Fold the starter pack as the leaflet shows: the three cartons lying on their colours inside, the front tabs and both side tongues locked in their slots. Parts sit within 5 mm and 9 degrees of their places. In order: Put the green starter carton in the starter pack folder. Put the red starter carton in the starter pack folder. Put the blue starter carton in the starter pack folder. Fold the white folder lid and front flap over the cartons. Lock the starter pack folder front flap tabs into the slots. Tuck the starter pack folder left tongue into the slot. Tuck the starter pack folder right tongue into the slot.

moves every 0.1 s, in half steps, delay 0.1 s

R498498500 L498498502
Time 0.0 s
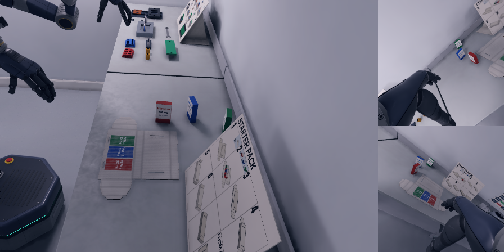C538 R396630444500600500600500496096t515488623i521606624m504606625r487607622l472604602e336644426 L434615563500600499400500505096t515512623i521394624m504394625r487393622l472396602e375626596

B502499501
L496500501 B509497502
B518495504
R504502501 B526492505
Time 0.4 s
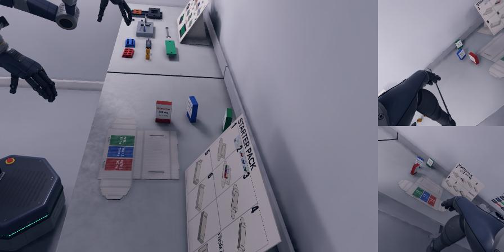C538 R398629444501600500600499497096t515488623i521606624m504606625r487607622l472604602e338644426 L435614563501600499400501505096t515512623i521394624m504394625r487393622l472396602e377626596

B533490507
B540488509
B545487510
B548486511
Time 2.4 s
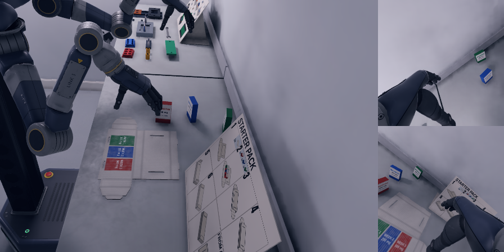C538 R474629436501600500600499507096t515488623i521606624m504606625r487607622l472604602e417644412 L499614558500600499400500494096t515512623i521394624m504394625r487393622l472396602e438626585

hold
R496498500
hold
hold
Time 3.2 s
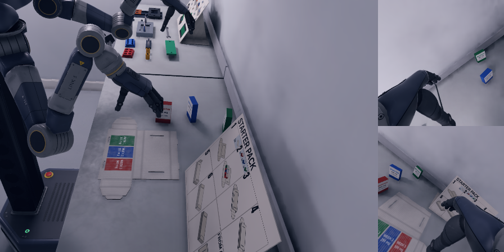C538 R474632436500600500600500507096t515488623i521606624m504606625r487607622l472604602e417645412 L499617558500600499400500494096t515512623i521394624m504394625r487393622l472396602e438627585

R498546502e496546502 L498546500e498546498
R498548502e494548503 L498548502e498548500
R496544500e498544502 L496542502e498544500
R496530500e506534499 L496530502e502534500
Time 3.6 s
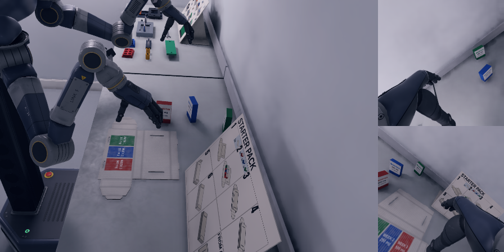C538 R475642436500600500600500507096t515488623i521606624m504606625r487607622l472604602e416655412 L499627558500600499400500494096t515512623i521394624m504394625r487393622l472396602e437637585

R498514500e510518497 L498514500e506518499
R498502502 L498502500
hold
hold
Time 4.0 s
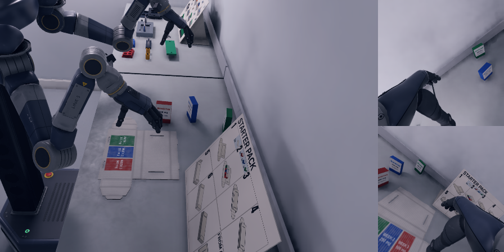C538 R475645436500600500600500507096t515488623i521606624m504606625r487607622l472604602e417660412 L499630558500600499400500494096t515512623i521394624m504394625r487393622l472396602e438641585

hold
hold
hold
Ri501500500m501500500r500484501l500495502
Ri502500500r500456492l502471507
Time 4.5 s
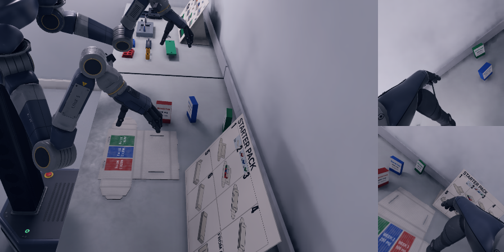C538 R474645436500600500600500507096t515488623i521606624m504606625r487606622l472604602e417660412 L499630558500600499400500494096t515512623i521394624m504394625r487393622l472396602e438641585

Rm502500500r502438465l506442491
Ri502500500r503452448l507441463
Rr502478457l505467455
Rl501493466
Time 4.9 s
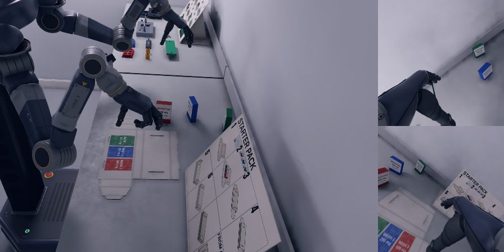C538 R474645436500600500600500507096t515488623i524605624m506606625r490540580l479539583e417660412 L499630558500600499400500494096t515512623i521394624m504394625r487393622l472396602e438641585

Rr500500495l500500489
Rt500502501i500496501m500498500r500501496l500500495 L496500502
R500500504493490495500t500505501i500494501m500495500e491500493 L483508510500512500500
R505502512487478487500t500504501e478500482 L466518517500526500500
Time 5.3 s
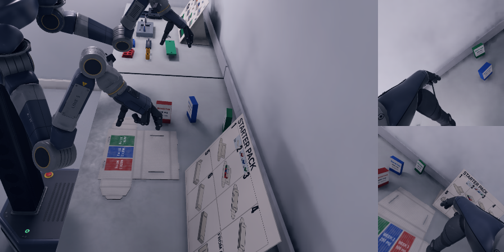C538 R475645436501600500600499508096t515489623i524603625m506605625r490540568l478538561e417660412 L499631558500600499400500496096t515512623i521394624m504394625r487393622l472396602e438642585

R510506521484474483500t500504501i500499500m501500500e474500480 L449528529500530500500
R517510533484472483500t500507501i500498500m500498500r500500499e481500486 L433538539500528500500e453550551
R528514540484472483500t500502500i500499500e492504499 L426546545500524500500e437544572
R539516547484472483500t500503500i500498500e503510510 L426548547498522500500e425538582
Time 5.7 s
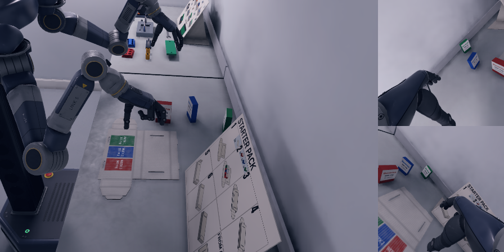C538 R479647440514598489595490529089t515496625i524599625m506602625r490540566l478539560e413659408 L487638565501600500401501517096t515512623i521394624m504394625r487393622l472396602e431650593

R545520554484472483500t500498500i500501500m500498500 L426548545498520502500e417532578
R548524562484472483500m500499500 L428548541500520502500e410528571
R553524567484472483500r500500501e523516534 L428548541500520500500e402526564
R557524571484472483500e528514538 L428548545498522500500e395522556
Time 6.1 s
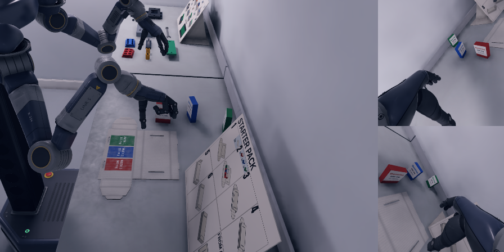C538 R490652453529594481585484550090t515495625i524599625m506600625r490540566l478539560e414661411 L471649575501600500405501533096t515512623i521394624m504394625r487393622l472396602e412658610

R559524573484474483500e527506530 L426546547498524502500e390518547
R561524570484474483500 L426546545500524502500e392520528
R565526568484472483500 L437540536500528500500e409518515
R565526566484472481500 L452530525498530500500e438514504
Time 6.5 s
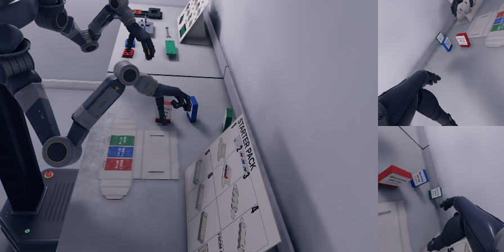C538 R505658468543587478570483569090t515495625i524599625m506600625r490540566l478539560e420662418 L455659585500600499413501549096t515512623i521394624m504394625r487393622l472396602e388664619

R567526568484472481500 L473518515498522502500
R569526568484472483500 L490506505
R564528564484472483500
R560530559484472481500
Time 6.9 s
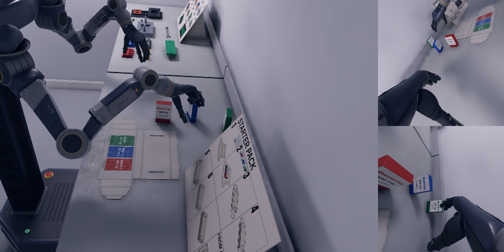C538 R521664483558578478552485584090t515495625i524599625m506600625r490540566l478539560e428660424 L450663587500600498420501560096t515512623i521394624m504394625r487393622l472396602e379666620

R555528551486472483500
R550524543486472483500
R548522536484472483500
R543522530484472483500
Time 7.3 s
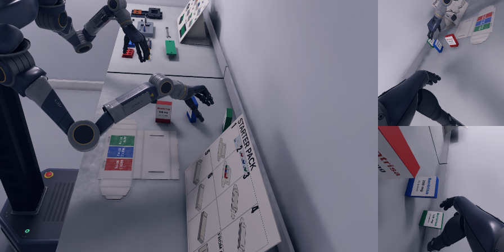C538 R534670495572568483531491595090t515495625i524599625m506600625r490540566l478539560e434657430 L450663587500600498420501560096t515512623i521394624m504394625r487393622l472396602e379666620

R536518519484472483500
R527516507486472483500
R514510501491482489500e508486499
R504502498
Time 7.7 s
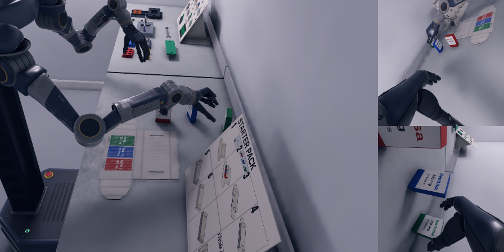C538 R542674499582557492510500599090t515495625i524599625m506600625r490540566l478539560e437653433 L450663587500600498420501560096t515512623i521394624m504394625r487393622l472396602e379666620

R500498498500498498500
hold
hold
hold
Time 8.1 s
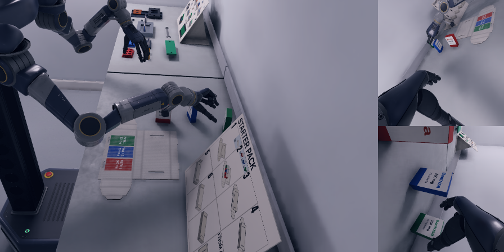C538 R542674499582556492509501600090t515495625i524599625m506600625r490540566l478539560e438652432 L450663587500600498420501560096t515512623i521394624m504394625r487393622l472396602e379666620

hold
R496498498
R494496499 L496498498
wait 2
R498500498
